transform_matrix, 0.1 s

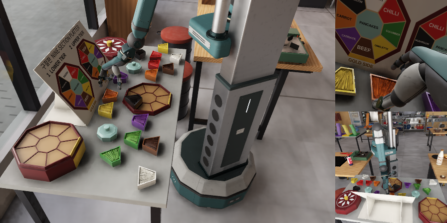R 124 581 75, -36 21 -91, 65 75 -9, 53, tips 15 1 124, 15 93 126, 6 44 74. Base. Camera -860 762 793, 67 -33 -67, -41 -91 3
matrix: -0.664 0.654 -0.362 0.124 0.627 0.751 0.207 0.581 0.408 -0.090 -0.909 0.075; gripper: 0.053; thumb: 0.015 0.001 0.124; index: 0.015 0.093 0.126; middle: 0.006 0.044 0.074
base: 0.000 0.000 0.000

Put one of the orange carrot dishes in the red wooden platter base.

matrix: -0.663 0.655 -0.363 0.122 0.626 0.751 0.212 0.580 0.411 -0.087 -0.907 0.075; thumb: 0.015 0.000 0.124
